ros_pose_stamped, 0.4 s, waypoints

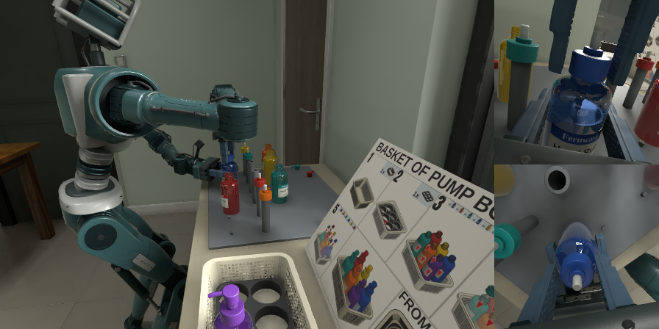R 336 -221 945, 0 0 -100, -83 -55 0, 40. L 339 -227 895, 51 -86 0, -86 -51 0, 52. Base. Camera -114 -1010 1241, 52 78 -34, 82 -57 -4
right_pose: {position: {x: 0.3356, y: -0.2206, z: 0.9446}, orientation: {x: -0.880, y: 0.474, z: -0.001, w: 0.001}}
right_gripper: {position: 0.0399}
left_pose: {position: {x: 0.3389, y: -0.2274, z: 0.8952}, orientation: {x: 0.616, y: -0.349, z: 0.614, w: 0.348}}
left_gripper: {position: 0.0520}
base: {forward: 0.0000, left: 0.0000, turn_left: 0.000}

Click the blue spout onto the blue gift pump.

right_pose: {position: {x: 0.3372, y: -0.2208, z: 0.9768}, orientation: {x: -0.919, y: 0.394, z: -0.001, w: 0.001}}
left_pose: {position: {x: 0.3390, y: -0.2273, z: 0.8952}, orientation: {x: 0.616, y: -0.349, z: 0.615, w: 0.348}}
left_gripper: {position: 0.0432}
